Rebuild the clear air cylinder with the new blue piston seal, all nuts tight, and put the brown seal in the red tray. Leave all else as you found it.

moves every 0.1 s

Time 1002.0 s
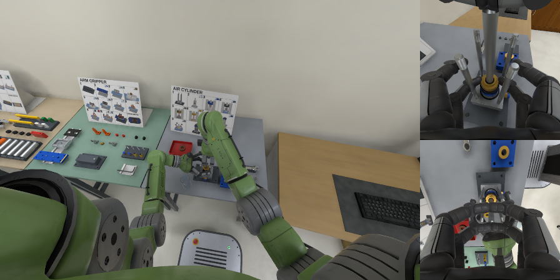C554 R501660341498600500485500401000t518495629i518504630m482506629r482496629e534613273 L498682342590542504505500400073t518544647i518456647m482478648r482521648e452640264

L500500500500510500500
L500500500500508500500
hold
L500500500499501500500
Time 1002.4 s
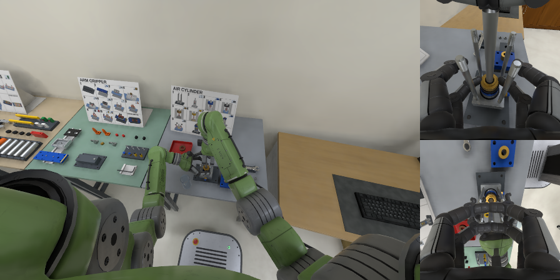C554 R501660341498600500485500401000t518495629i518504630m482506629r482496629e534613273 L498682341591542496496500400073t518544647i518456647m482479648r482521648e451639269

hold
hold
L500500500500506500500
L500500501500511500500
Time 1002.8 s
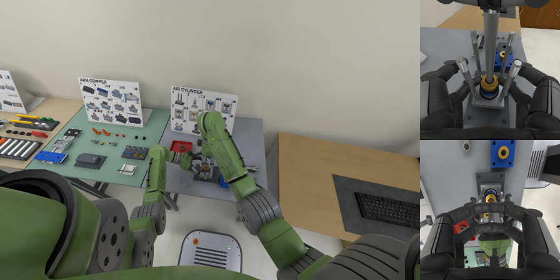C554 R501660341498600500485500401000t518495629i518504630m482506629r482496629e534614273 L497682342590542491490500401073t518544647i518456647m482479648r482521648e451638272

hold
L500500500500503500500
hold
L500500500
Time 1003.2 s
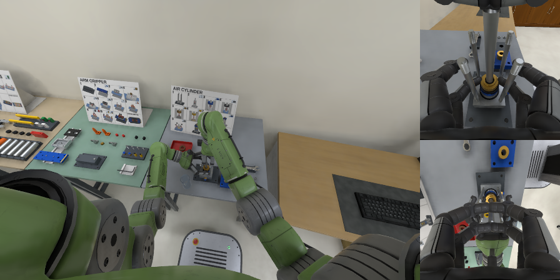C554 R501660341498600500485500401000t518495629i518504630m482506629r482496629e534613273 L497682341590542486485500401073t518544647i518456647m482479648r482521648e451637276

L500500500500501501500
L500500501500506501500
L500500501500510500500
L500500501500508500500
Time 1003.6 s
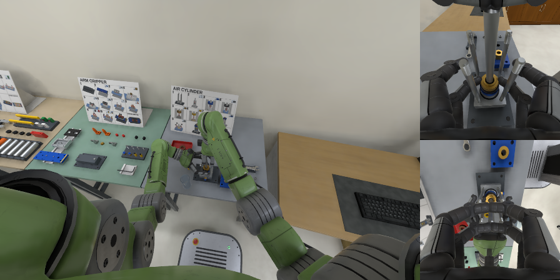C554 R501660341498600500485500401000t518495629i518504630m482506629r482496629e534614273 L497682341588542479476500403073t518544647i518456647m482479648r482521648e450636280

L500500501500504500500
L500500500
hold
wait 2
L499501501
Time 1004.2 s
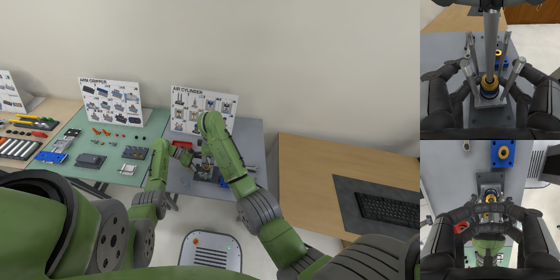C554 R501660341498600500485500401000t518495629i518504630m482506629r482496629e534613273 L497682341588542477475500403073t518544647i518456647m482479648r482521648e450635282

hold
hold
L500501501500506500500
L500501502500511500500
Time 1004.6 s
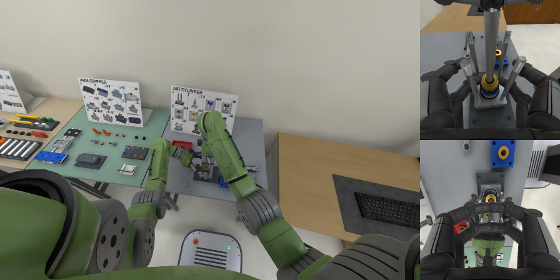C554 R501660341498600500485500401000t518495629i518504630m482506629r482496629e534614273 L497682342588542477474500403073t518544647i518456647m482479648r482522648e450635284

L500500502500509500500
L499500501
Lm500504499r500492498
Lm500507498r500489497
Lm500495499r500501499
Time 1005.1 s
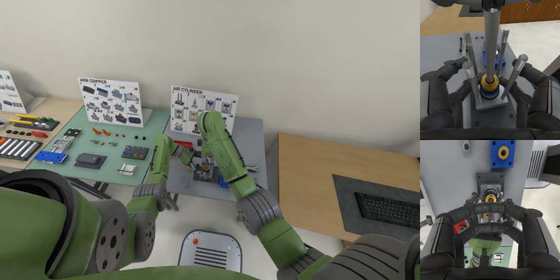C554 R501660341498600500485500401000t518495629i518504630m482506629r482496629e534614273 L497682341585542468465500406073t518544647i518456647m482478647r482523648e450633288

Lm500489499r500506499
Lm500489498r500511498
Lm500490500r500513499
Lm500498501r500507500
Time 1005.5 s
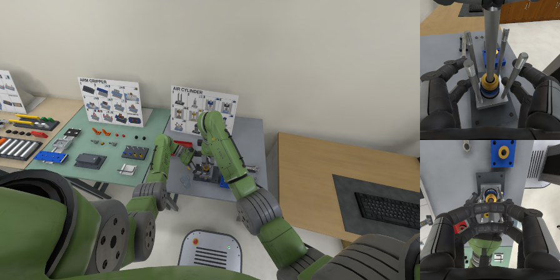C554 R501660341498600500485500401000t518495629i518504630m482506629r482496629e534613273 L497682341585542468465500406073t518544647i518456647m482468646r482532646e451633288

Lm500502501r500499501
Lm500504500r500495500
hold
hold
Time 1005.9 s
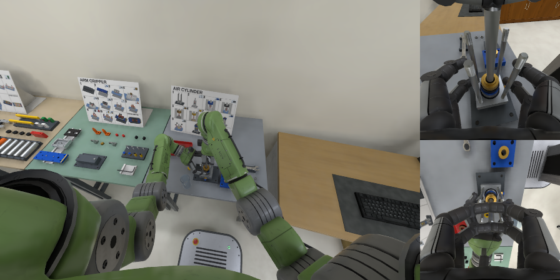C554 R501660341498600500485500401000t518495629i518504630m482506629r482496629e534613273 L497682342585542468464500407073t518544647i518456647m482470647r482531647e450633288

Lr500499500
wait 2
L500500500500492501500
L500501499499484501500
Rm500471476 L500501497499481500500
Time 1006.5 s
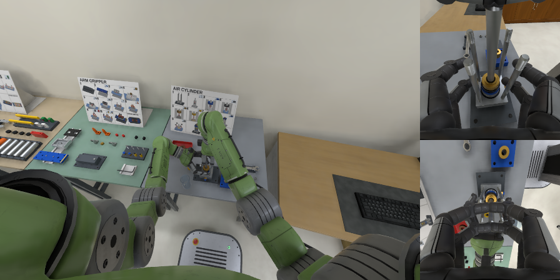C554 R501660341498600500485500401000t518495629i518504630m482506629r482496629e534613273 L497682342587543477475499403073t518544647i518456647m482470647r482530646e450635282

L500500497500481499500
L500500498501480499500
L500501499500481500500
L500500499500488500500
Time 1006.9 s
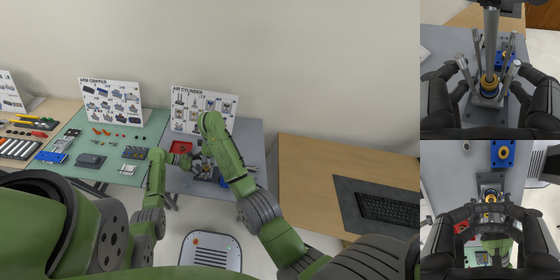C554 R501660341498600500485500401000t518495629i518504630m482506629r482496629e534613273 L497683342590543501502500400073t518544647i518456647m482470647r482530646e452639266

L500500500
hold
hold
Lm500508500r500492500
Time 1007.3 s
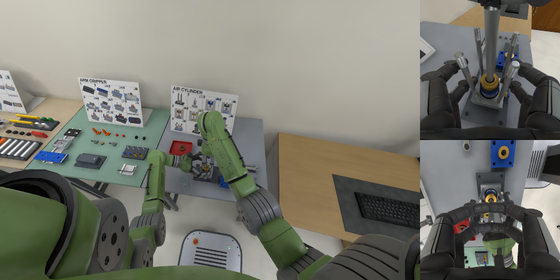C554 R501660341498600500485500401000t518495629i518504630m482506629r482496629e534613273 L497682342590543505506500400073t518544647i518456647m482470647r482530646e452639264

Lm500512500r500488500
hold
Lm500509500
Lm500513498r500491499
Lm500516497r500487498
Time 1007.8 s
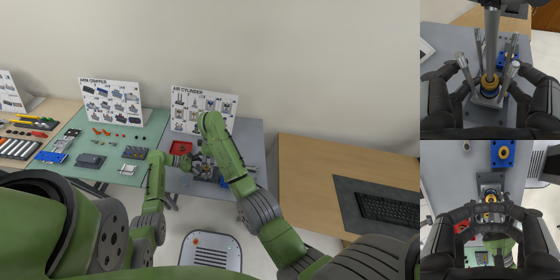C554 R501660341498600500485500401000t518495629i518504630m482506629r482496629e534613273 L497682342590543505506500400073t518544647i518456647m482477648r482523647e452639264

Lm500518495r500484497
Lm500520493r500482495
Lr500480493
hold
Lm500520493
hold
L501500499500501500500
L501501500500507500500
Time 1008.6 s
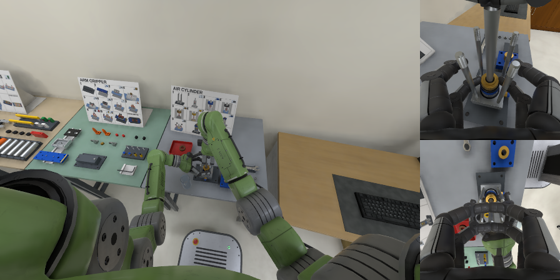C554 R501660341498600500485500401000t518495629i518504630m482506629r482496629e534613273 L497682342590543503504500400073t518544647i518456647m482478648r482521648e452639265

L500501501500513500500
L500500501500511500500
hold
hold
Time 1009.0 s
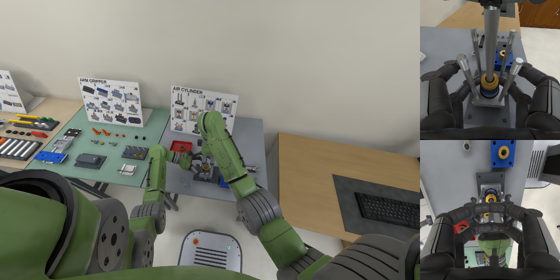C554 R501660341498600500485500401000t518495629i518504630m482506629r482496629e534613273 L497682342590543492492500400073t518544647i518456647m482479648r482521648e451638272

hold
L501500501500508500500
L501500502500514500500
L501500502500511500500
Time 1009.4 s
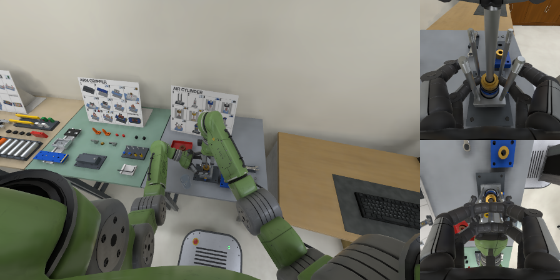C554 R501660341498600500485500401000t518495629i518504630m482506629r482496629e534614273 L497682342589543482480500402073t518544647i518456647m482479648r482522648e451636278

hold
L500500500500501500500
hold
hold
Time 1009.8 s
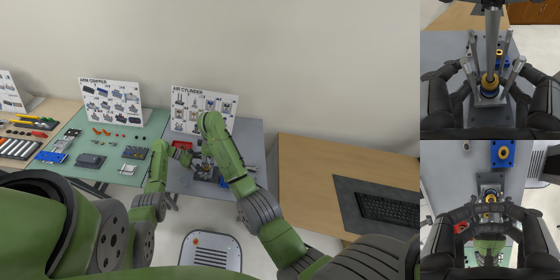C554 R501660341498600500485500401000t518495629i518504630m482506629r482496629e534613273 L497682342588543480478500402073t518544647i518456647m482479648r482522648e450636280

L501500501500508500500
L501500501500514500500
L501500501500512500500
L500500501
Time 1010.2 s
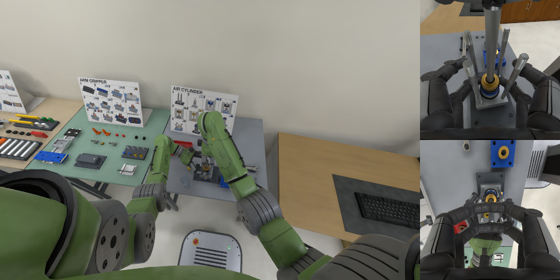C554 R501660341498600500485500401000t518495629i518504630m482506629r482496629e534613273 L497682341585542469466500406073t518544647i518456647m482479648r482522648e451633288

Lm500504499r500494498
Lm500506498r500491497
Lm500496499r500502499
Lm500491499r500508499
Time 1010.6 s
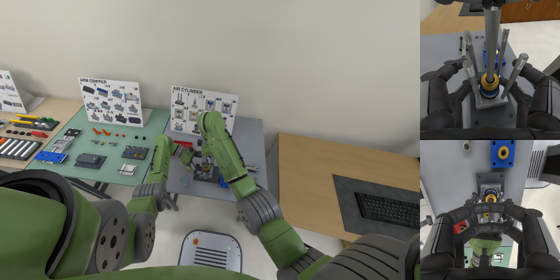C554 R501660341498600500485500401000t518495629i518504630m482506629r482496629e534614273 L497682342585543469465500406073t518544647i518456647m482477647r482524647e450633288

Lm500487499r500512499
Lm500491500r500514500
Lm500499501r500505501
Lm500503500r500498500
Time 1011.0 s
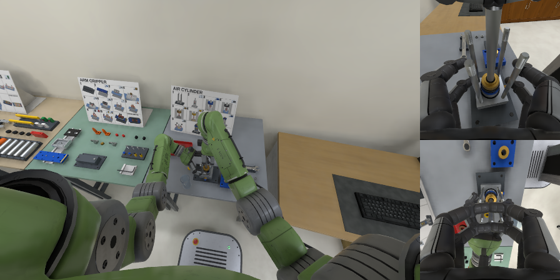C554 R501660341498600500485500401000t518495629i518504630m482506629r482496629e534613273 L497682342585543468465500406073t518544647i518456647m482468647r482536647e451633288

Lr500494500
Lr500495499
hold
hold
L500500499499492500500r500499500
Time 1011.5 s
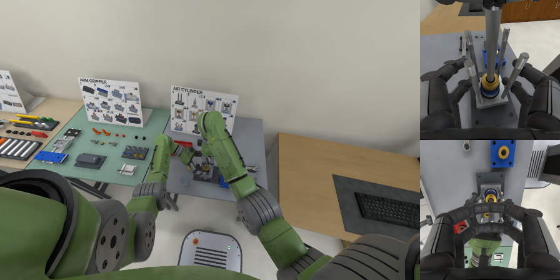C554 R501660341498600500485500401000t518495629i518504630m482506629r482496629e534613273 L497682342585543468465500406073t518544647i518456647m482470647r482530647e450633288

L500500498499484500500
L500501497500481500500
L500500498501481500500
L500500499500480500500
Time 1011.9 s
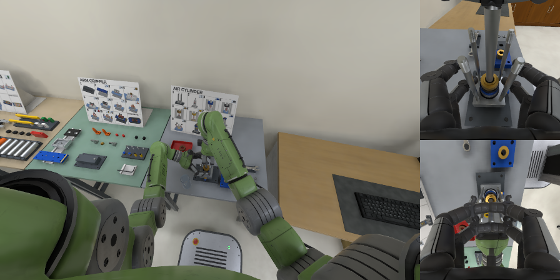C554 R501660341498600500485500401000t518495629i518504630m482506629r482496629e534613273 L497683342590543489488500401073t518544647i518456647m482470647r482529647e451637274

L500500499500481499500
L500500499500488499500
hold
hold
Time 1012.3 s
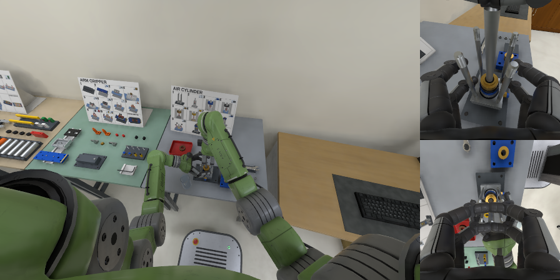C554 R501661342498600500485500401000t518495629i518504630m482506629r482496629e534613274 L497682342590543505506500400073t518544647i518456647m482470647r482529647e452639264

hold
Lm500512500r500488500
hold
hold
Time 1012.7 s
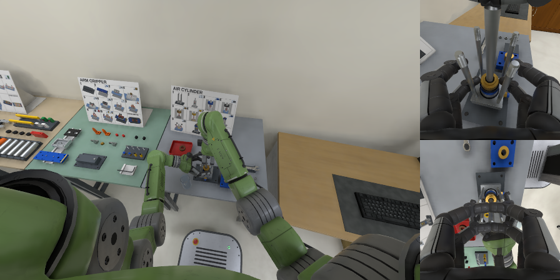C554 R501660341498600500485500401000t518495629i518504630m482506629r482496629e534613273 L497682342590542505506500400073t518544647i518456647m482476647r482523647e452639264

Lm500511499r500493499
Lm500513498r500489498
Lr500486497
Lr500482495
Lr500481493
Lr500480493
hold
Lr500480493
hold
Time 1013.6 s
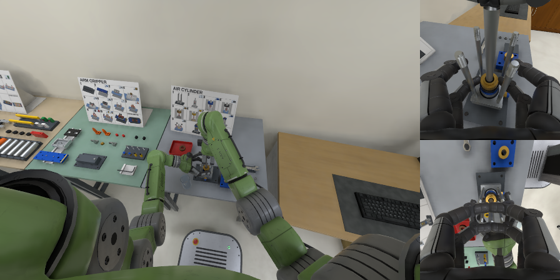C554 R501660341498600500485500401000t518495629i518504630m482506629r482496629e534613273 L497682342590542505506499400073t518544647i518456647m482477648r482521648e452639264

L500500500500501500500
L501501501500507500500
L501501502500513500500
L500500502500511500500
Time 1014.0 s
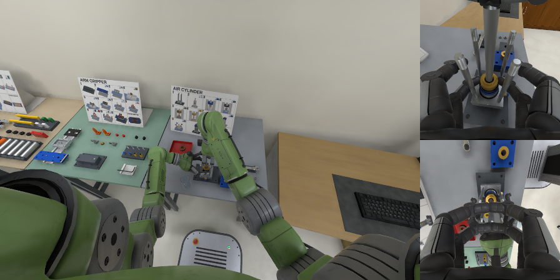C554 R501660342498600501485500401000t518495629i518504630m482506629r482496629e534614274 L497683342590542496496499400073t518544647i518456647m482477649r482520648e451638270

hold
hold
hold
L500501502500508500500
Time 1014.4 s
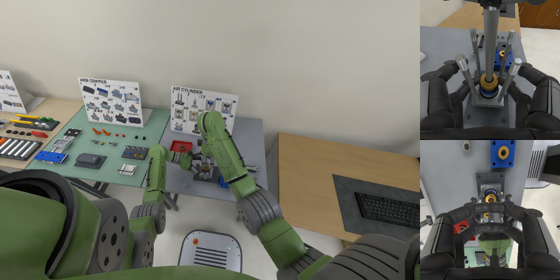C554 R501660342498600500485500401000t518495629i518504630m482506629r482496629e534614274 L497682342590542492491499400073t518544647i518456647m482477649r482520648e451638272

L500501502500514500500
L500500503500512500500
hold
hold
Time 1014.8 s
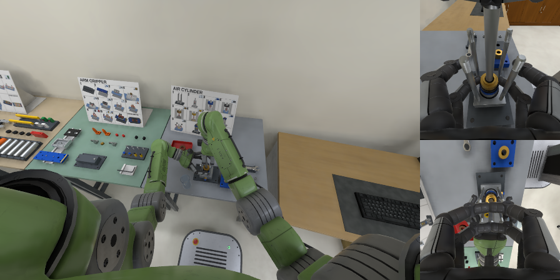C554 R501660341498600500485500401000t518495629i518504630m482506629r482496629e534613273 L497683341588542480478499402073t518544647i518456647m482477649r482520648e450635280

hold
L501500502500508500500
L501500502500514500500
L500500503500512500500
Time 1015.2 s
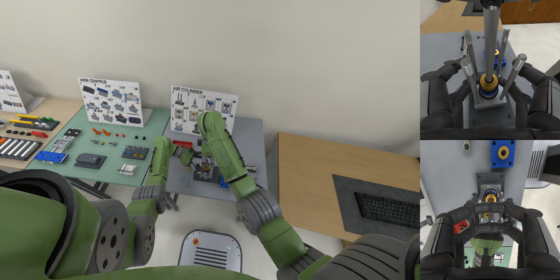C554 R501660342498600500485500401000t518495629i518504630m482506629r482496629e534614273 L497683341585542469467499406073t518544647i518456647m482477649r482520648e450633286

Lr500497499
Lr500495498
Lr500492496
Lm500493500r500502498
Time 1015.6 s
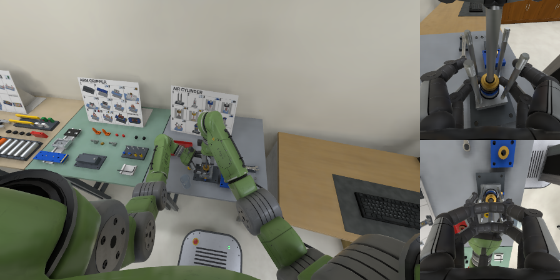C554 R501660341498600500485500401000t518495629i518504630m482506629r482496629e534613273 L497683342585542468465499406073t518544647i518456647m482479649r482523647e450632289

Lm500488500r500507499
Lm500486500r500512500
Lm500493500r500514501
Lm500501500r500506501
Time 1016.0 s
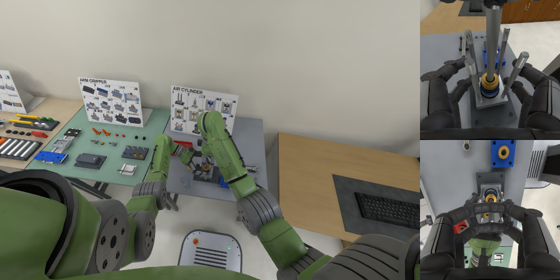C554 R501660341498600500485500401000t518495629i518504630m482506629r482496629e534613273 L497683342585542468465499406073t518544647i518456647m482467649r482535647e450632289

Lm500504499r500498500
Lr500494500
Lm500502498
hold
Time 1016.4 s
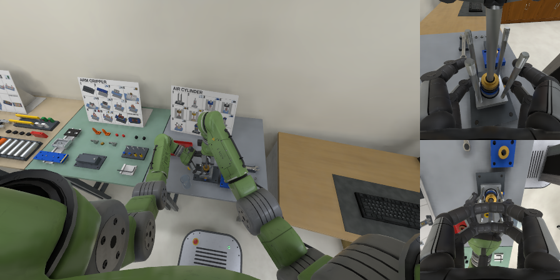C554 R501660341498600500485500401000t518495629i518504630m482506629r482496629e534613273 L497683342585542468465499406073t518544647i518456647m482471647r482530647e450632289

Lr500498499
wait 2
L500500499501492500500
L500500498501484500500
L500501497500480500500
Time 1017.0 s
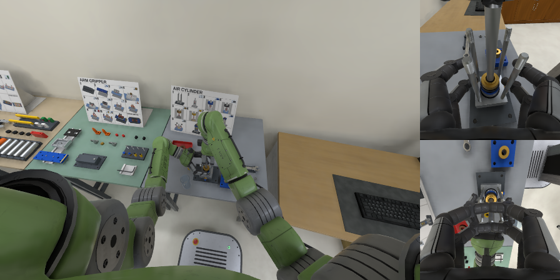C554 R501660341498600500485500401000t518495629i518504630m482506629r482496629e534613273 L497683341588543477475500403073t518544647i518456647m482471647r482529646e450635282

L501500498500481500500
L501500498500481500500
L500500499500482500500
L500500499500488499500
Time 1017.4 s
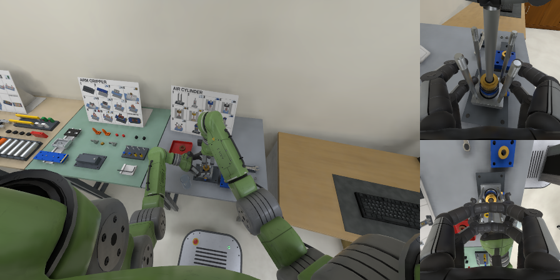C554 R501660341498600500485500401000t518495629i518504630m482506629r482496629e534613273 L497683342590543501501500400073t518544647i518456647m482471647r482529646e452639267

hold
hold
L500501501500500500500
hold
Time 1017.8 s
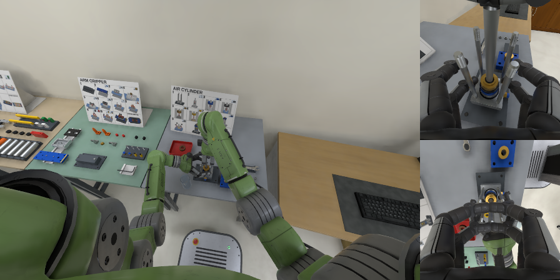C554 R501660341498600500485500401000t518495629i518504630m482506629r482496629e534613273 L497682342590542505506500400073t518544647i518456647m482471647r482529646e452639264

Lm500510500r500490500
Lm500511500r500489500
hold
Lm500509499r500493500
Lm500514498r500489499
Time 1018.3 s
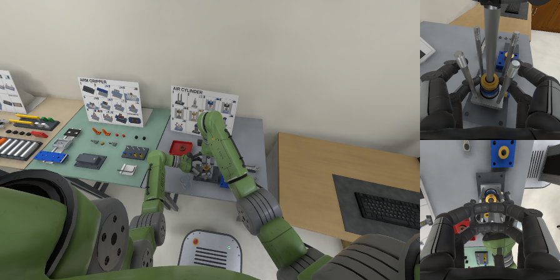C554 R501660341498600500485500401000t518495629i518504630m482506629r482496629e534613273 L497683342590543505506500400073t518544647i518456647m482477647r482523647e452639264

Lm500516497r500486498
Lm500517496r500484497
Lm500519494r500481494
Lm500520493r500480493
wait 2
L501500500500507500500
L500500500500513500500
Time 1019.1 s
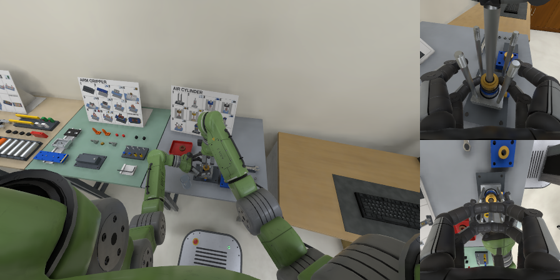C554 R501660341498600500485500401000t518495629i518504630m482506629r482496629e534614273 L497683342590543504504500400073t518544647i518456647m482478648r482521648e452639267

L500500501500511500500
hold
hold
hold
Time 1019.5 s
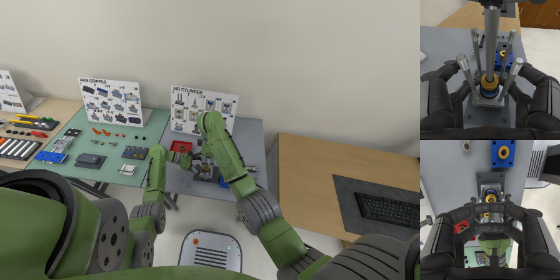C554 R501660341498600500485500401000t518495629i518504630m482506629r482496629e534613273 L497683342590543493492500400073t518544647i518456647m482479648r482521648e451637272

L501500500500508500500
L501500501500514500500
L501500501500512500500
hold
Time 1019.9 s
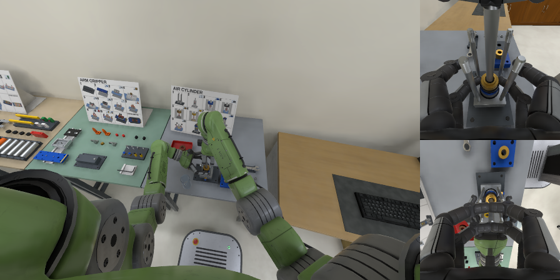C554 R501660341498600500485500401000t518495629i518504630m482506629r482496629e534613273 L497683341588543481479500402073t518544647i518456647m482479648r482521648e451635279

hold
hold
L501500501500508500500
L501500501500514500500
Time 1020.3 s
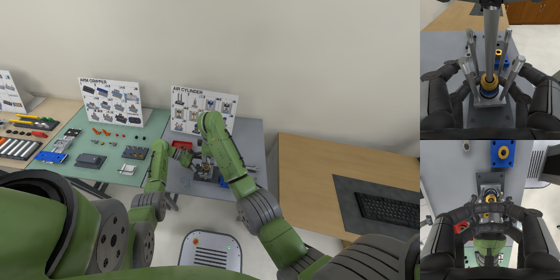C554 R501660341498600500485500401000t518495629i518504630m482506629r482496629e534614273 L497682342587543477475500403073t518544647i518456647m482479648r482521648e450634283

L501500501500511500500
L500500501500505500500
Lm500504499r500495498
Lm500507498r500492496
